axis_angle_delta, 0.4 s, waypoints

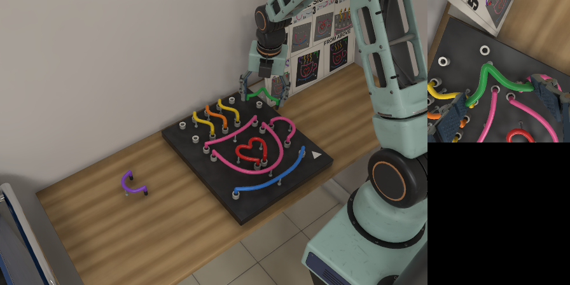R 497 -170 889, 6 -7 -100, -83 -55 -1, 98. Base. Camera -51 547 1695, 48 -46 -75, -69 -72 0

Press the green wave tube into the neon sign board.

position: 7.2 -1.2 -1.2; rotation: -0.77 -0.63 0.02 0.4; gripper: 9.2
base: 0.0 0.0 0.0
